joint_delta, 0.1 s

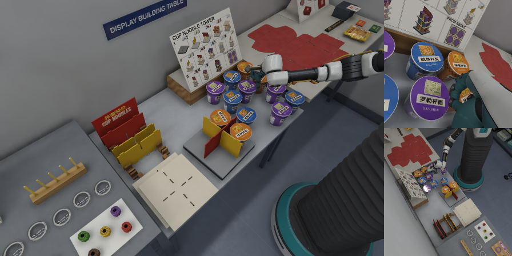R joints 7 39 71 3 -81 87, 354 -625 146, -3 2 -100, -7 -100 -2, 60, tips 13 5 124, 20 35 72, 4 125 121, -10 40 66, -22 39 60. Torso joints 430. Base. Camera 858 198 975, -12 -59 -80, -98 21 0

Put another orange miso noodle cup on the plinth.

R503521458519490564501t500500500i500500500r500500500l500500500 B500500500
